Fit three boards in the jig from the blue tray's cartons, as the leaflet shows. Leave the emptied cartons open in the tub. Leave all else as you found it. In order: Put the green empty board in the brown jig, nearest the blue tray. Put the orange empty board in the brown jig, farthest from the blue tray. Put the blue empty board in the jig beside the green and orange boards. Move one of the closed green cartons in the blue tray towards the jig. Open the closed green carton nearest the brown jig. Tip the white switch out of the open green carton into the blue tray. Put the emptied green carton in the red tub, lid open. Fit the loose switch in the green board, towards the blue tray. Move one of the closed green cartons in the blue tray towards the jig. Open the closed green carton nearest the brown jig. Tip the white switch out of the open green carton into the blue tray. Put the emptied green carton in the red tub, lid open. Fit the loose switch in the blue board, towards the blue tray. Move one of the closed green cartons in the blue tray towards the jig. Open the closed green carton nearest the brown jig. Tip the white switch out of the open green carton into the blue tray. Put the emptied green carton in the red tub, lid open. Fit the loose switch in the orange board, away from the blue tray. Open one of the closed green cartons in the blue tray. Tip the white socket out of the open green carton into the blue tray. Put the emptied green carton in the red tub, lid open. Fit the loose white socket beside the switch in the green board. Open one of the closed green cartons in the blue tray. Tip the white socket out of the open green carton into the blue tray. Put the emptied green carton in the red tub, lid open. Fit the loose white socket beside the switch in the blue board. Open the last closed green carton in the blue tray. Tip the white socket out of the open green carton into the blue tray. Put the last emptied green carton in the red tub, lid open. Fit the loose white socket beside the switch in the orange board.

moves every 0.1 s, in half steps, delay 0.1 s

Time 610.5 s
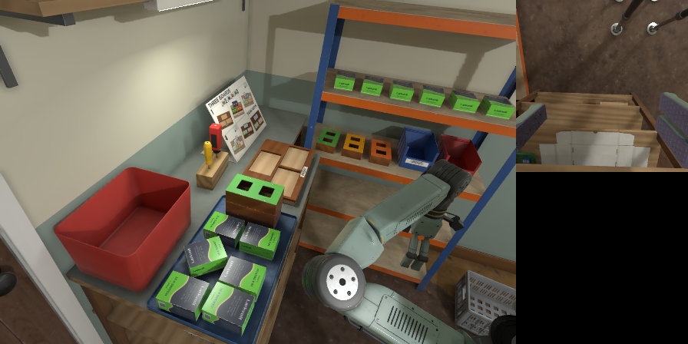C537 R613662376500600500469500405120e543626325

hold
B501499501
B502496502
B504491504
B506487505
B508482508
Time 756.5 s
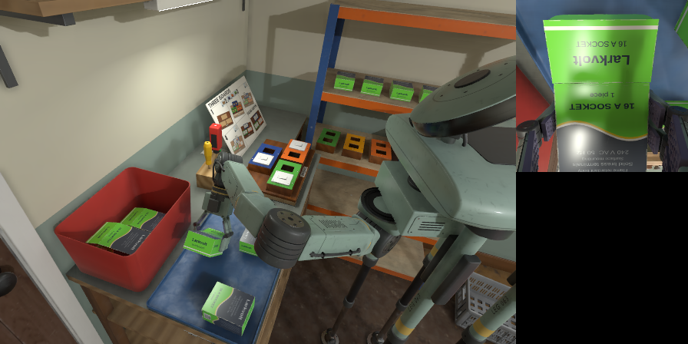C537 R473683391480580444594499466084e521618343

R487450477499498503500
R485434481502496503500
R480410489507490508500
R471392494511484512500
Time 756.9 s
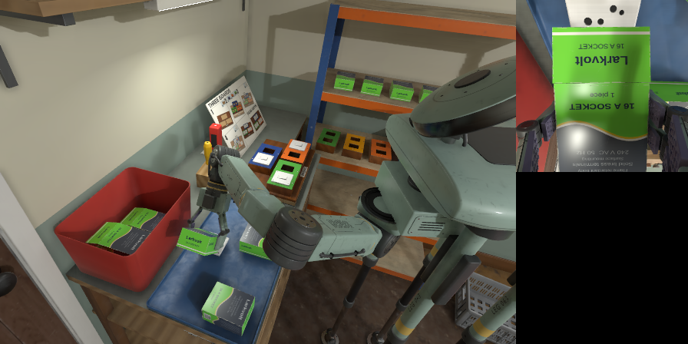C537 R470671386480581444595501468084e526613341

R462380501516480516500
R453378502521476520500
R442396503528468525500
R429424504535458529500
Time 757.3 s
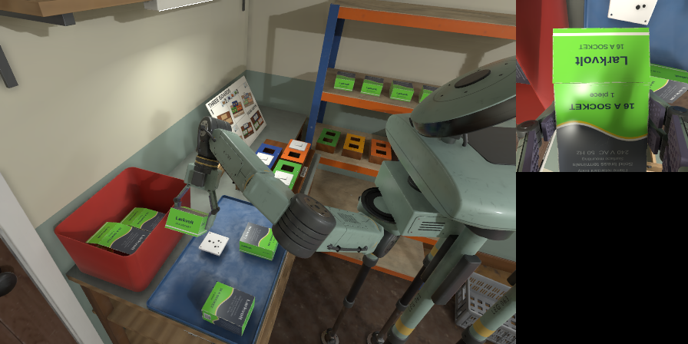C537 R462647386479585452598516485085e529606344

R411456505543450531500
R399480505549442534500e470530512
R392498504554436534500
R390508505555434528500
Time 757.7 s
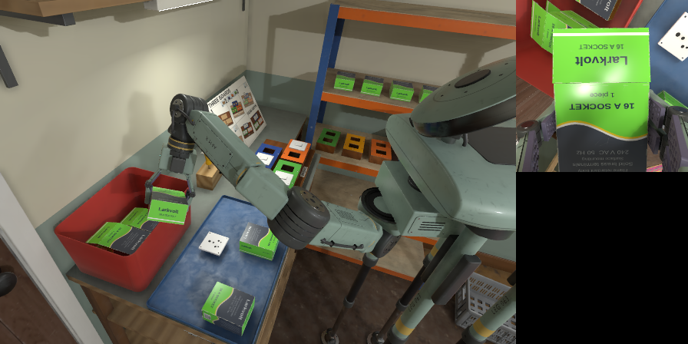C537 R443638387474592472589534530085e523610348

R393514506555434524500
R395524505555434519500
R399544505555438515500
R408566504550444511500
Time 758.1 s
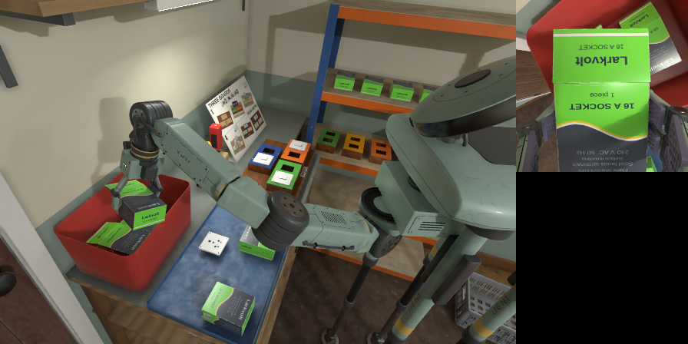C537 R422641387469595495559523578085e515619354

R427584505541456507500
R445592504530466504500
R467584503518480503500
R485572502508490502500
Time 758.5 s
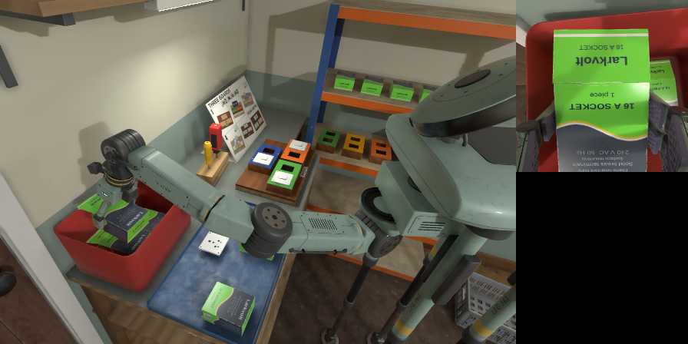C537 R408657388465593510533502594085e511630354

R496558500503496501500
R499548503
R500530500
hold
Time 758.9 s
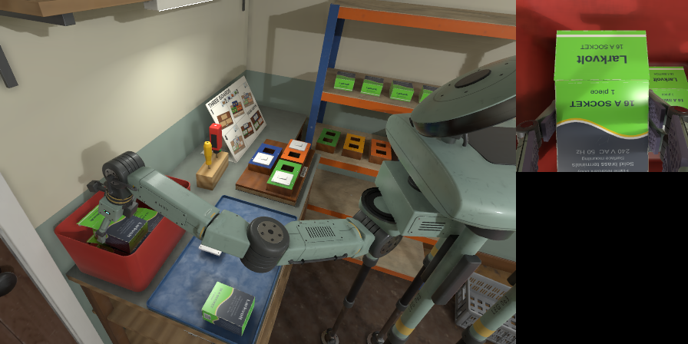C537 R407668388464593511530500595085e511635351

R500504500
hold
hold
hold
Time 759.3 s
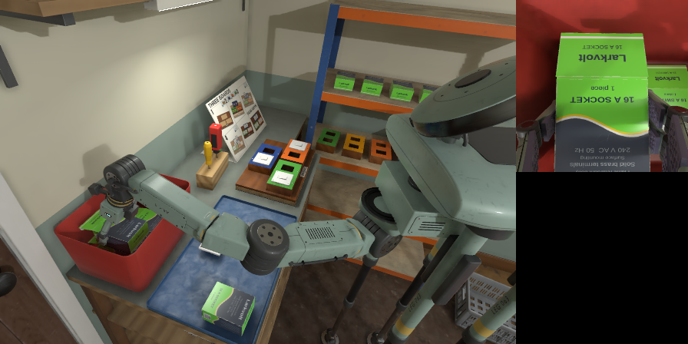C537 R407669388464593511530500595084e511635350

hold
R500504500500502500514
R500504500500502500509
hold
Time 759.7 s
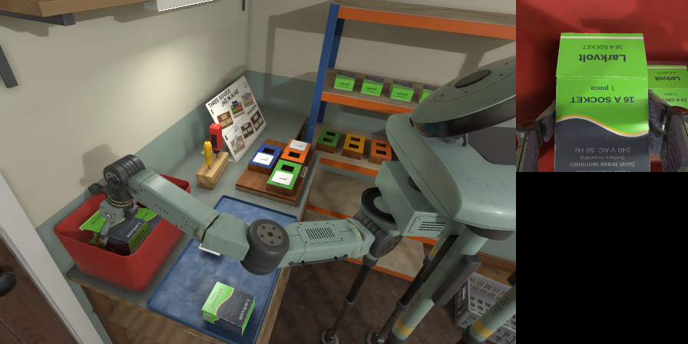C537 R407669388464593512530500595087e511635350

hold
hold
hold
R498496501
R501462502
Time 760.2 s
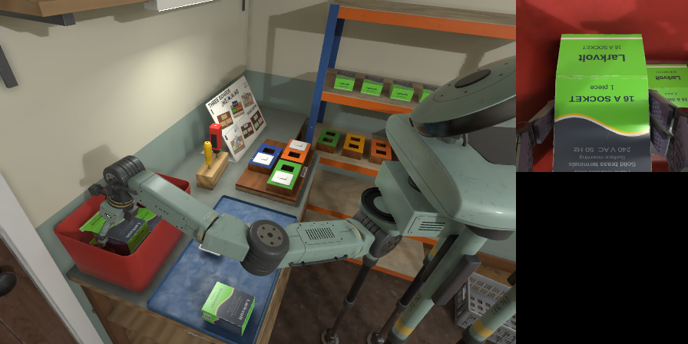C537 R407669388464593512531500595094e511635350

R508424502497504499500
R528408505492516498500
R551422508486530496500
R579442513480550493500
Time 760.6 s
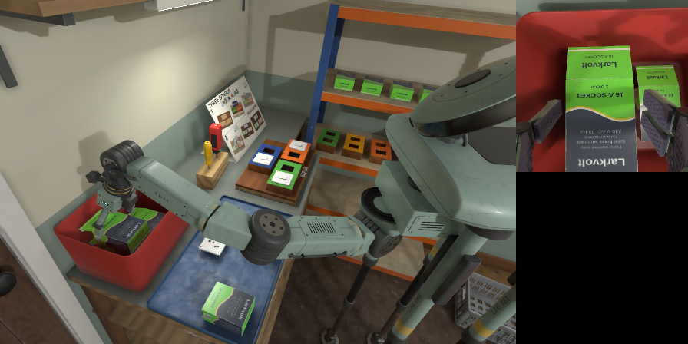C537 R411655389466593511538503593094e513627353

R604458517474566492500
R617474519472576488500
R624488519471580486500
R627500520475584484500
